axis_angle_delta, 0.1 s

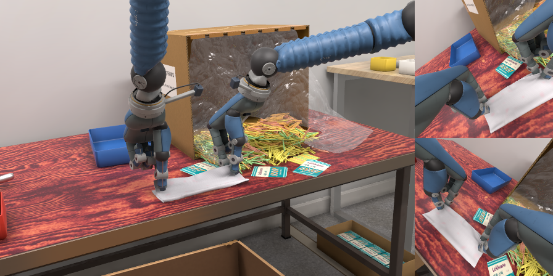R 641 337 33, -24 8 -97, 94 27 -21, 0, tips 26 60 198, 30 85 200, 11 72 101, -19 69 90. L 646 553 34, -20 0 -98, -98 1 20, 0, tips 27 -60 199, 31 -84 200, 11 -72 101, -19 -69 90. Camera -400 870 473, 87 -39 -29, -42 -90 -6

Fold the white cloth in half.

right position: 0.1 0.0 0.0; rotation: 0.16 -0.99 -0.03 0.1; thumb: 0.1 1.0 -0.3; index: 0.1 -0.9 -0.3; middle: 0.0 0.0 0.0; ring: 0.0 0.0 0.0
left position: 0.0 0.0 -0.1; rotation: 0.99 -0.14 -0.09 0.1; thumb: 0.1 -1.3 -0.4; index: 0.2 1.1 -0.4; middle: 0.0 0.0 0.0; ring: 0.0 0.0 0.0
